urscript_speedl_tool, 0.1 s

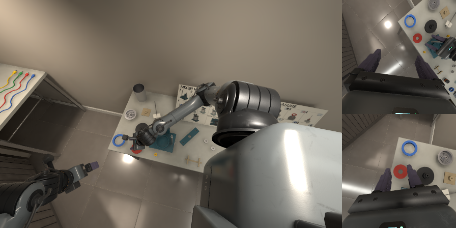R -235 808 194, -58 82 4, -14 -14 98, 44. L -368 611 30, -10 96 25, 88 -4 47, 94. Camera 1007, 0 90 44, 100 0 0

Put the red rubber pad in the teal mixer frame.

speedl(in_tool([-0.086, -0.040, 0.200, -0.20, 0.13, 0.58]), a=5) # right
rq_move(136) # right
speedl(in_tool([0.000, 0.000, 0.000, 0.00, 0.00, 0.00]), a=5) # left
rq_move(0) # left
